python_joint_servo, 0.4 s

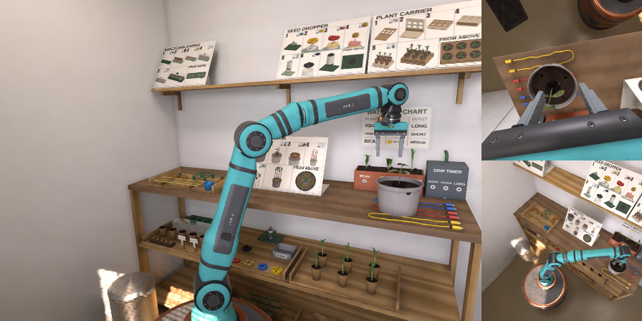R joints 52 13 68 0 98 -55, 499 -570 249, 0 0 -100, -5 100 0, 66. Base. Camera -769 -604 501, 86 46 -22, 47 -88 -5
arm.servo_j([0.916, 0.229, 1.190, 0.003, 1.715, -0.967])
arm.gripper.move(0.066)
base.move(0.000, 0.000, 0.000)

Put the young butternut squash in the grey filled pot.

arm.servo_j([0.941, 0.206, 1.242, 0.078, 1.632, -0.968])
arm.gripper.move(0.056)
